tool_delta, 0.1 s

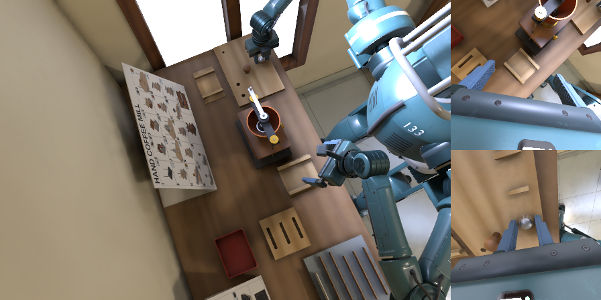R 28 1208 742, 0 100 0, 93 0 36, 32. L 168 1003 279, -41 87 27, 55 0 84, 110. Base. Camera 1241, -8 95 31, 100 9 0

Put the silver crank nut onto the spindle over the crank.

R501501503499501500499 L500500500 B500500500
